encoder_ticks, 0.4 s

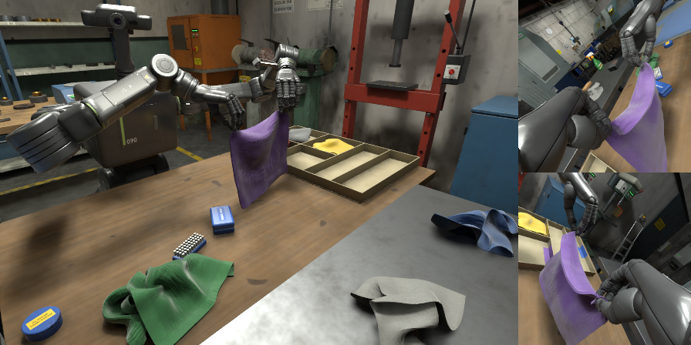R joints 106 20 -68 112 64 -68 46, 467 102 1041, 23 28 -93, 61 71 36, 1, tips 16 42 123, 22 58 126, 4 57 126, -13 50 121, -28 52 109. L joints 95 80 -54 106 118 -65 -20, 474 302 1053, 24 -27 -93, -61 71 -36, 0, tips 16 -46 122, 17 -60 127, 3 -53 125, -12 -49 122, -28 -51 109. Torso joints 171. Base. Camera 1093 -429 1272, -64 65 -42, 72 70 -2
3250,2280,1276,3317,2775,1279,2575,1,16,42,123,22,58,126,4,57,126,-13,50,121,-28,52,109,3133,2957,1432,3256,3390,1309,1818,0,16,-46,122,17,-60,127,3,-53,125,-12,-49,122,-28,-51,109,171,0,0,2048

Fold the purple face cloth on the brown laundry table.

3277,2304,1319,3345,2803,1267,2573,0,16,51,120,21,48,123,4,53,124,-13,51,121,-28,52,109,3139,2991,1458,3283,3436,1320,1817,0,19,-70,110,19,-38,118,4,-46,121,-12,-49,122,-28,-51,109,171,0,0,2048
